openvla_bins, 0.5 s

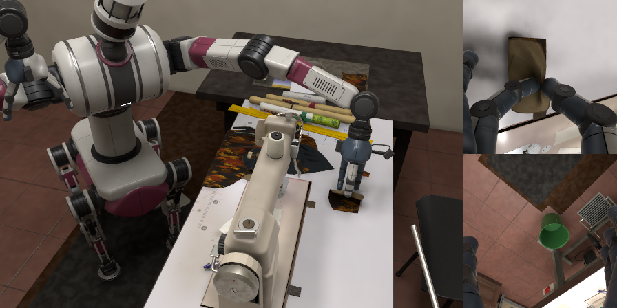R -492 -120 1147, 0 79 62, 87 -30 39, 126, tips 0 -75 145, 23 74 147, 0 74 147, -23 74 147. L 319 98 1227, -12 96 26, -27 22 -94, 1, tips 0 11 145, 23 -69 149, 0 -8 146, -23 -39 149. Camera 1649, 0 -79 -62

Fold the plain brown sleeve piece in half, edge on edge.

128 128 128 128 128 128 255 128 128 128 128 128 128 128 128 128 128 128 128 125 137 122 138 144 135 0 128 128 128 128 130 128 128 128 128 128 131 127
